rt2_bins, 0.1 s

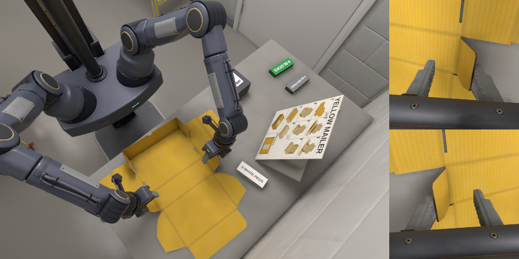R 551 -103 74, 1 31 -95, 1 95 31, 53. L 555 172 76, -1 -31 -95, 1 95 -31, 52. Base. Camera 730 -33 964, -31 23 -92, 59 80 0

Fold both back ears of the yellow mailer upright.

0 128 135 131 137 128 128 133 128 121 131 120 127 128 134 128 128 128
